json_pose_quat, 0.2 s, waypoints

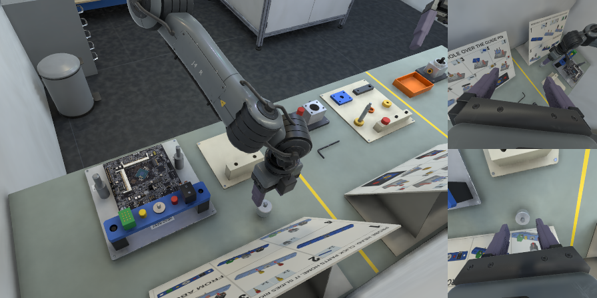R 438 -260 950, 0 0 -100, 17 99 0, 56. L 495 107 1238, 32 -68 -66, -84 -53 15, 94. Base. Camera 618 -595 1563, -45 43 -79, 62 78 7
{"right": {"position": [0.438, -0.260, 0.950], "rotation": [0.002, 0.086, 0.996, 0.001], "gripper": 0.056}, "left": {"position": [0.495, 0.107, 1.238], "rotation": [0.254, 0.812, -0.412, 0.324], "gripper": 0.094}, "base": [0.000, 0.000, 0.000]}

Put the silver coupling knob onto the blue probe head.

{"right": {"position": [0.438, -0.259, 0.940]}, "left": {"position": [0.495, 0.107, 1.239]}}
